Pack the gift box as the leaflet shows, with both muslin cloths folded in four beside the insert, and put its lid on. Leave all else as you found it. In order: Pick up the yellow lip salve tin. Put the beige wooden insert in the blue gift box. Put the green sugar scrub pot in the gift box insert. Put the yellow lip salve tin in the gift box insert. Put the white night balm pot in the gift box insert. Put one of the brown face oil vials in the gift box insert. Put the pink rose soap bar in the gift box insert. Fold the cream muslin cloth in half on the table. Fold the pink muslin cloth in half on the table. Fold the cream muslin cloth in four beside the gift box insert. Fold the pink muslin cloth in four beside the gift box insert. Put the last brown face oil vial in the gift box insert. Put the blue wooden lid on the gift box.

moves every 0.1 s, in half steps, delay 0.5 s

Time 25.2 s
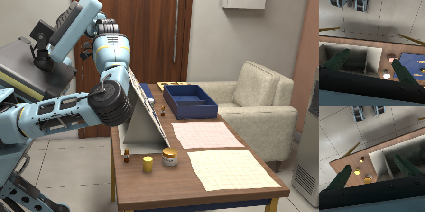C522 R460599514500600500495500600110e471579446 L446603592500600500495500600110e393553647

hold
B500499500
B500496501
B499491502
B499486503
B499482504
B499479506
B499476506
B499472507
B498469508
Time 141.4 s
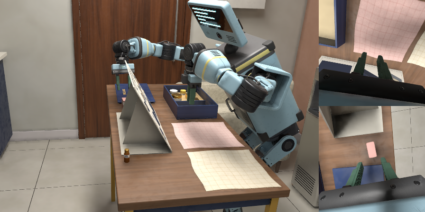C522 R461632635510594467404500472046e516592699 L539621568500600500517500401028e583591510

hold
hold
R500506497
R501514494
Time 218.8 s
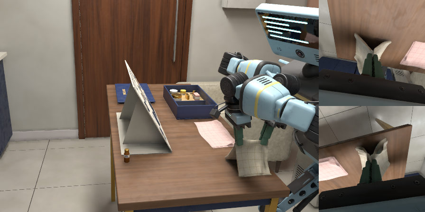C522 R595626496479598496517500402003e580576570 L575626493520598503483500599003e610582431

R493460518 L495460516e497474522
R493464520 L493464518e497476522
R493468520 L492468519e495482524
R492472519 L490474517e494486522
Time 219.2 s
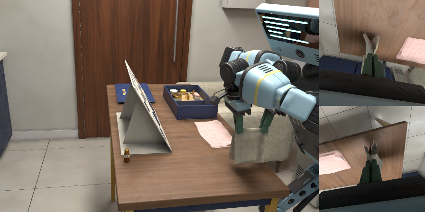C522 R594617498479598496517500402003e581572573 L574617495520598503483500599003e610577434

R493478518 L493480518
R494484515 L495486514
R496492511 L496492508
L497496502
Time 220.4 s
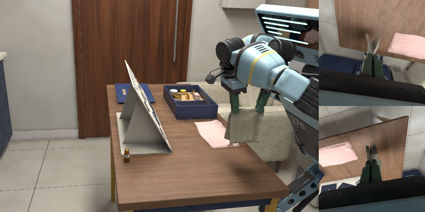C522 R591604506479598497517500402003e580567579 L570604502520598503483500599003e607570443

hold
hold
hold
hold
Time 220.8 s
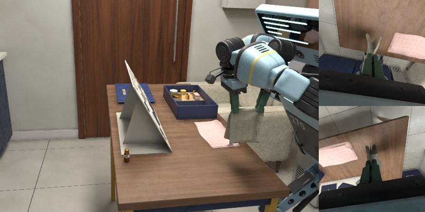C522 R591604506479598497517500402003e580567579 L570604502520598503483500599003e607570443

hold
hold
hold
B500499500
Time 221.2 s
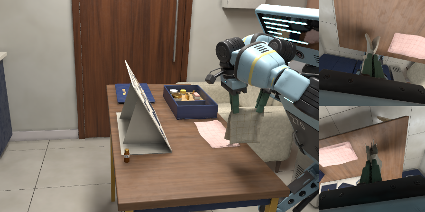C522 R591604506479598497517500402003e580567579 L570604502520598503483500599003e607570443

B501496500
B501492500
B501488500
B502484500
B503480500
R498500501 B503477500
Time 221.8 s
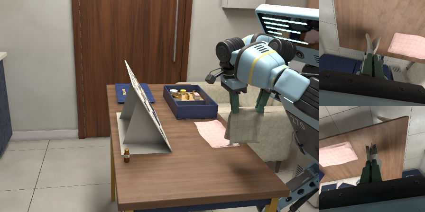C522 R591604506479598497517500402003e580567580 L570604502520598503483500599003e607570444

B503475500
B504472500
B504469500
B504467500
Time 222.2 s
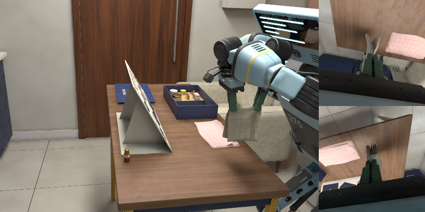C522 R590604511479598497517500402003e578567586 L569604507520598503483500599003e605570450

B504466499
B505464499
B505462500
B505461500
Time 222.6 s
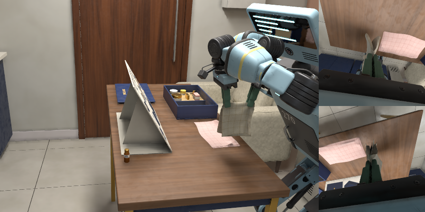C522 R586604522479598497517500402003e574567598 L565604518520598503483500599003e601570462

B505462500
B505462500
B505462500
B505463500
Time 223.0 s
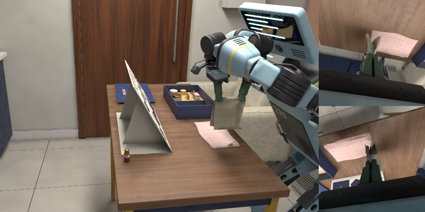C522 R581604537479598497517500402003e570567613 L560604533520598503483500599003e596570477

B505464500
B504465500
B504467499
B504470499
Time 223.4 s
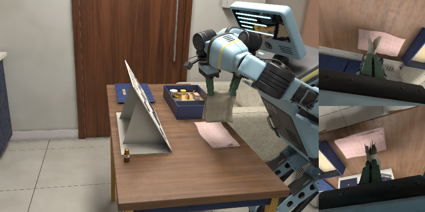C522 R576604553479598497517500402003e564567629 L555604550520598503483500599003e591570493

B504472500
B503475500
B503478500
B503482500
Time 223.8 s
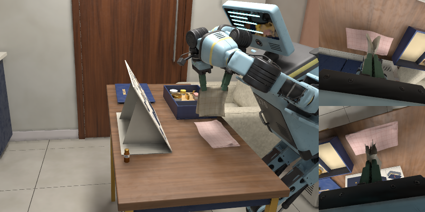C522 R570604570479598497517500401003e560567644 L550604567520598503483500599003e586570508

B502485500
B501488500
B501492500
hold
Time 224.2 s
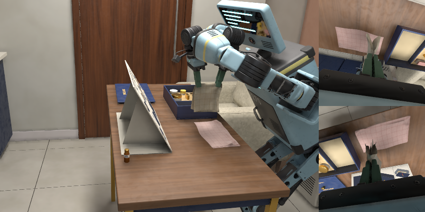C522 R567604581479598496517500401003e556567655 L546604577520598503483500599003e583570518

hold
hold
hold
hold
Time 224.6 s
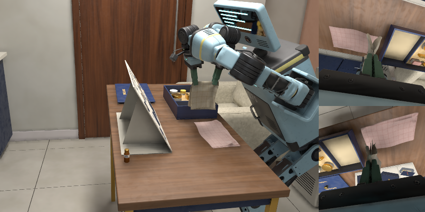C522 R565604586479598496517500401003e555567660 L545604583520598503483500599003e581570523

hold
hold
hold
hold
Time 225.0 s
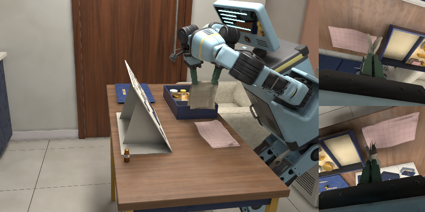C522 R565604586479598497517500401003e555567660 L544604582520598503483500599003e581570523

hold
hold
hold
hold
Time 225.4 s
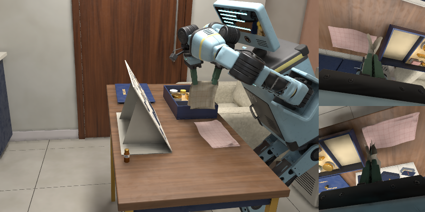C522 R565604586479598497517500401003e555567660 L544604582520598503483500599003e581570523

hold
hold
hold
hold
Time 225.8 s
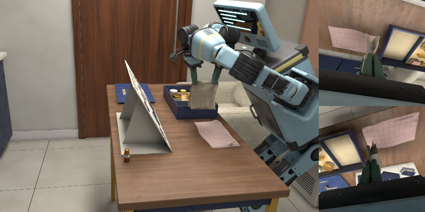C522 R565604586479598497517500401003e555567660 L544604582520598503483500599003e581570523

hold
hold
hold
hold
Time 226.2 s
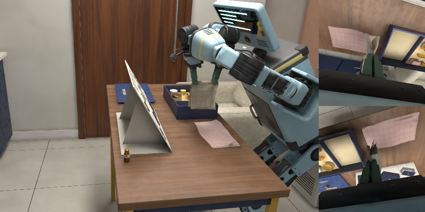C522 R565604586479598497517500401003e555567660 L544604582520598503483500599003e581570523

hold
hold
hold
hold
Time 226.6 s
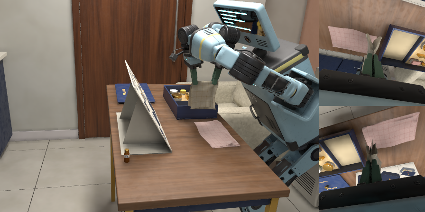C522 R565604586479598497517500401003e555567660 L544604582520598503483500599003e581570523

hold
hold
hold
hold
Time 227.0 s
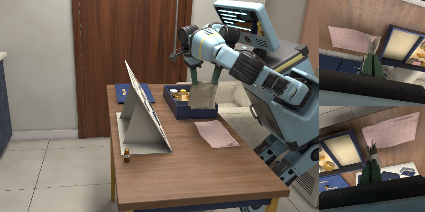C522 R565604586479598497517500401003e555567660 L544604582520598503483500599003e581570523

hold
hold
hold
hold
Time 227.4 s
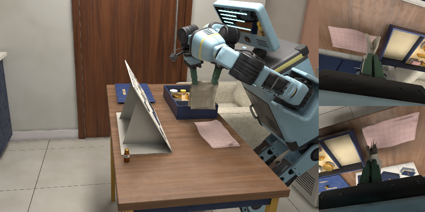C522 R565604586479598497517500401003e555567660 L544604582520598503483500599003e581570523

hold
R500504507 L502504509
R500508517 L500508517500498500500
R499514528 L499514528
R495518536e490498540 L495518536
R491524542499500498500e493490550 L493524540
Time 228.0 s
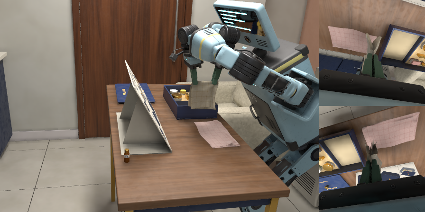C522 R565604586479598497517500401003e555567660 L544604582520598503483500599003e581570523

R492528546e491498554 L492530543
R491530549499500498500 L490532547499500498500
R491532549 L490534550
R490536550499500498500 L490536550498500501500
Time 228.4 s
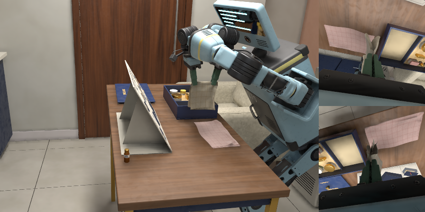C522 R564607593479598496517500401003e553568665 L544607589520598503483500598003e579571527

R490538550 L491536552498500501500
R493538550497500500500 L491536552
R494538549 L490538550498500501500
R493540548 L490540547
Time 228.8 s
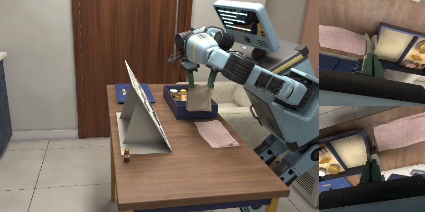C522 R563613602480598495517499402003e550570677 L542613598521598502483501598003e575574535

R492540546500500500500 L493542545497500500500
R492540543499500498500e500524550 L494542542
R493540540e501522549 L494540542
R495540536497500500500 L494540539
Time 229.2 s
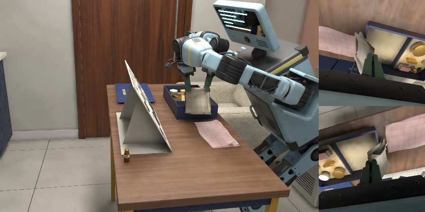C522 R561623614480598493517497402003e547576689 L540623610521598501483503598003e571577544

R495538534 L493538535498500501500
R495536531 L494538529
R496536528 L496536528497500500500
R496532525497500500500 L495532524
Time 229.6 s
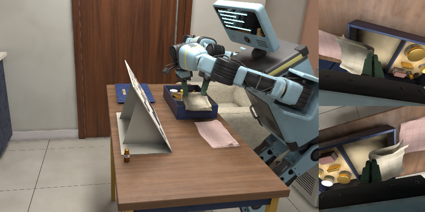C522 R559631622481598493517496402003e547581700 L539631619521598500483504598003e568582554

R497530522e503534530 L495530521
R496528518 L498526517
R496524515 L498524514497500500500
R498518511 L497520510
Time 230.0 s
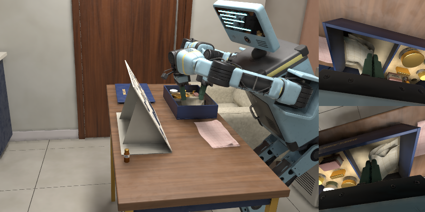C522 R558640630481598491517495402003e547587708 L537640626521598498483506598003e567586561

R499514508498500501500 L499514508
L499506506
hold
L500500500
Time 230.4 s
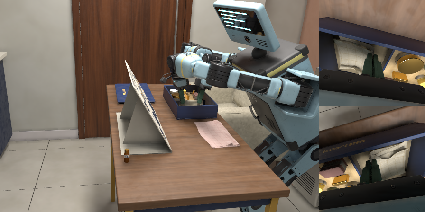C522 R557645634481598490517494402003e548593713 L537645630522598497483507598003e566589566

hold
hold
hold
R498500501500500500514 L500498503500500500514
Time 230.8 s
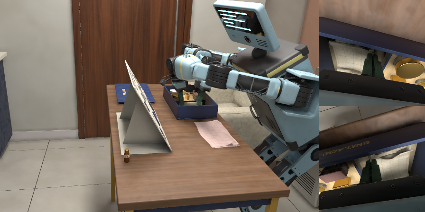C522 R557647634480598490518493402003e549595715 L537647631522598497483507598003e566590568

R498498504500500500507 L498498504500500500507
R498498507 L499498506
R499498506500500500504 L499498506
R499498506 L499498506500500500504
R499498506500500500507 L499498506500500500508
R499498506 L499498506
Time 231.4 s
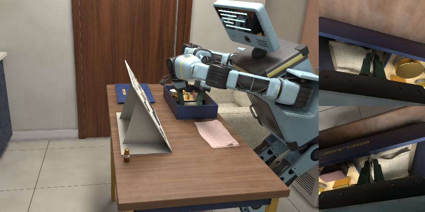C522 R557646635480598490517493402010e549595715 L536646631522598497483507598010e566590568

R499498506 L499498506
R501490504 L499490506e500506503
R501482504 L500482503e498506501
R500476503 L501476502e498506501
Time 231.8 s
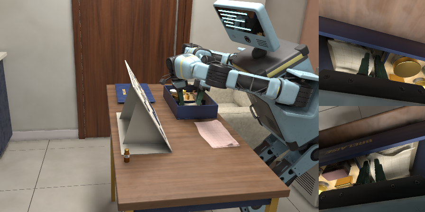C522 R557646636480598490517493402018e549595717 L536646632522598497483507598018e566590569

R500472500 L500470500e498504501
R501464494 L500464497
R502458489 L503456490
R504456482 L504454482e506468481
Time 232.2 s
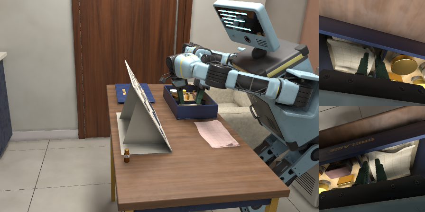C522 R557643637480598490517493402018e550593718 L536643633522598497483507598018e566591570

R505456476 L504456475
R505460466 L503462468
R507468465 L505468466
R503480478 L503482478
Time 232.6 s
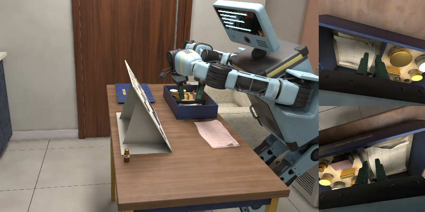C522 R557635635480598490517493402018e550589716 L536635632522598497483507598018e567589570

L502494493
hold
hold
hold
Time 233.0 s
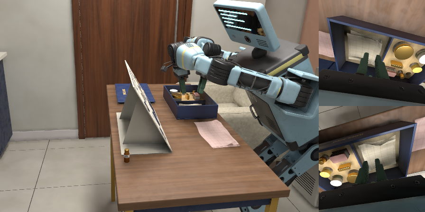C522 R558627629480598490517493402018e549584709 L537627625521598497483507598018e567584564

B500505500
B500512500
B500520499
R501500494 B500527499
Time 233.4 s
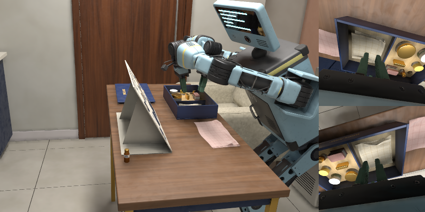C522 R558627629480598490517493402018e549583708 L537627625522598497483507598018e567583563

B499530499
B499530499
B500527499
B500521499
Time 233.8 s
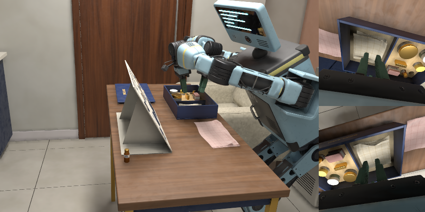C522 R559627625480598490517493402018e549583704 L538627621522598496483507598018e568583559

B500514499
hold
L500500503
hold
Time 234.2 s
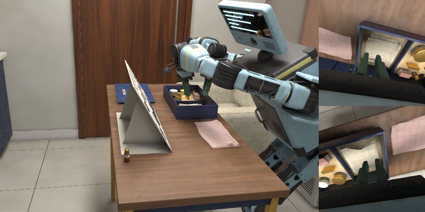C522 R562627610480598490517493402018e552583691 L541627607522598497483507598018e570583546

hold
hold
hold
hold
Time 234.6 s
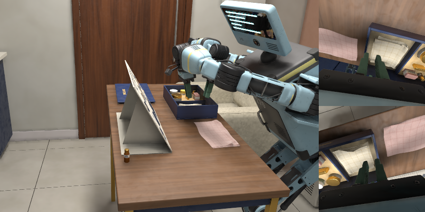C522 R562627609480598490517493402018e553583688 L541627605522598497483507598018e571583543

hold
R508500481503500500505 L508500481503500500505
R516500461504500499513 L516500461504500502513
R524500442506500501500 L520500440506498501500
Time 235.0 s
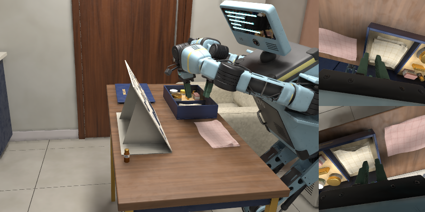C522 R562627609480598490517493402018e553583688 L541627605522598497483507598018e571583543

R528500434506500501506 L523502431507498500506
R529504431506498501500 L524506428507500500500
R526510431506498501500 L523510431506500501500
R524518432e504492418 L523516433
R524522435 L521520435502500499500
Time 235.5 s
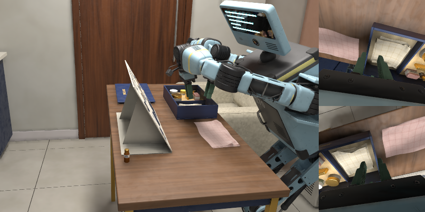C522 R564627603481598492517495402031e551581678 L544627600521598498483505598031e571584532

R522524436500500500500 L522526436
R522528436 L521528437
R522530436 L522528436
R522528439 L522528439
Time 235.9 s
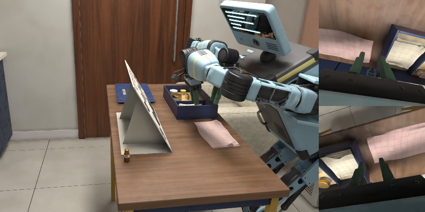C522 R570629588480598496518500402037e550579659 L549629584520598503483500598037e575586514

R519524446 L519526446
R514520455 L514520455
R507512475 L508510474
R501504492
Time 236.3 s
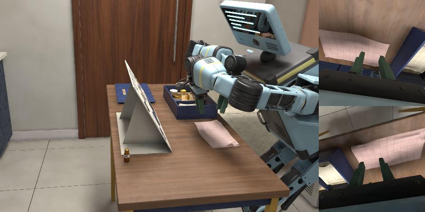C522 R575634574480598497517500402037e552581643 L553634570520598504483500598037e580590500

hold
hold
R500518500 L502520499
R500536500 L504538499
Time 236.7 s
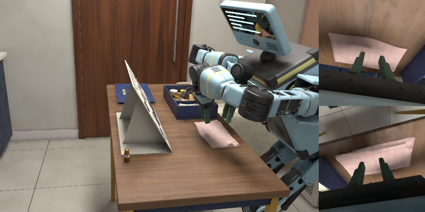C522 R579639563480598497518500402037e555583634 L557639559520598504483500598037e585593491

R500544503 L504546499
R498542504 L504542499e502514496
R498534501 L504534499
R500526500 L502524499
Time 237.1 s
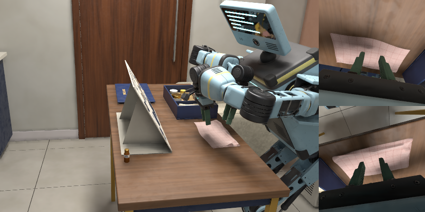C522 R579641563480598496518500402037e555584634 L557641559521598504483500598037e585594491

R500520500 L500520500
R498512501 L500514500
R500506500 L500508500
hold
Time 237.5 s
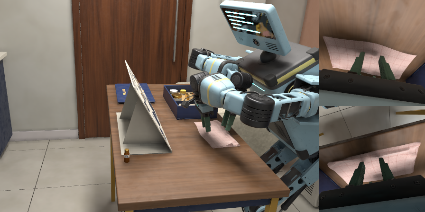C522 R579649563480598497518500402037e554588633 L558649559521598503483500598037e585597490

hold
R500504500500500500496 L500506500500500500495
hold
hold
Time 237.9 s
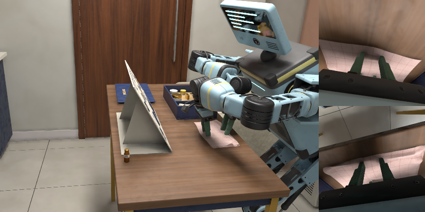C522 R579652563480598496518500402037e554589633 L558652559520598504483500598037e585599490

hold
R500504500500500500495 L500506500500500500496
hold
hold
